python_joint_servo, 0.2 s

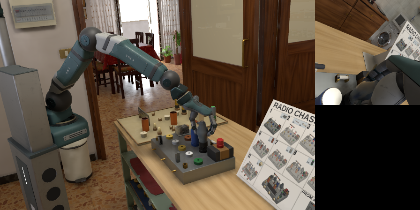R joints 65 34 89 19 -2, 353 -586 953, -1 -2 -100, 45 -89 1, 35, tips 15 21 124, 21 70 125, 4 71 125. Torso joints 582. Base. Camera -461 -1239 1422, 64 70 -32, 72 -69 -8
arm.servo_j([1.128, 0.600, 1.555, 0.328, -0.034])
arm.gripper.move(0.035)
arm.move_thumb(0.015, 0.021, 0.124)
arm.move_index(0.021, 0.070, 0.125)
arm.move_middle(0.004, 0.071, 0.125)
torso.move(0.582)
base.move(0.000, 0.000, 0.000)

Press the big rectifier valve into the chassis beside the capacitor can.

arm.servo_j([1.128, 0.603, 1.556, 0.322, -0.034])
arm.gripper.move(0.020)
arm.move_thumb(0.017, 0.043, 0.118)
arm.move_index(0.020, 0.056, 0.121)
arm.move_middle(0.004, 0.063, 0.122)
